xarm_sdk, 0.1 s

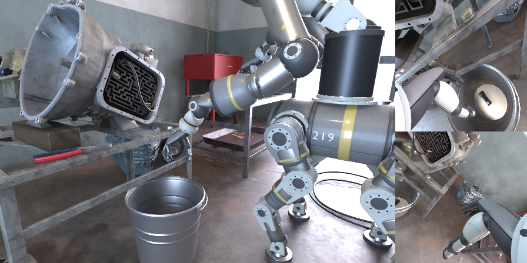R 361 53 620, 0 0 -100, 100 0 0, 81, tips 13 -10 103, 18 89 104, 3 90 105, -11 90 102, -24 88 86. L 467 351 380, -11 -4 -99, -94 -33 12, 58, tips 13 -4 105, 20 -74 106, 6 -74 105, -9 -33 56, -18 -33 50. Camera -35 955 675, 56 -79 -24, -82 -58 0
right.set_servo_cartesian([360.8, 53.0, 620.0, -180.0, 0.2, 90.0])
right.set_gripper_position(850)
right.move_thumb(12.5, -10.4, 103.3)
right.move_index(17.8, 89.0, 104.3)
right.move_middle(3.3, 89.6, 105.3)
right.move_ring(-10.6, 89.9, 102.2)
right.move_little(-23.7, 87.8, 85.8)
left.set_servo_cartesian([467.2, 351.5, 380.3, 173.1, -0.1, -70.5])
left.set_gripper_position(607)
left.move_thumb(12.8, -4.0, 104.8)
left.move_index(19.7, -74.1, 105.5)
left.move_middle(5.5, -74.2, 105.1)
left.move_ring(-8.7, -33.4, 55.7)
left.move_little(-18.3, -32.7, 50.1)

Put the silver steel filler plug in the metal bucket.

right.set_servo_cartesian([360.8, 53.1, 620.0, -180.0, 0.2, 90.0])
left.set_servo_cartesian([472.3, 336.0, 420.7, 174.7, -0.1, -74.5])
left.set_gripper_position(532)
left.move_thumb(12.9, -7.4, 104.8)
left.move_index(19.7, -70.7, 105.5)
left.move_middle(5.5, -69.4, 105.7)
left.move_ring(-8.7, -33.9, 55.3)
left.move_little(-18.0, -32.6, 50.1)
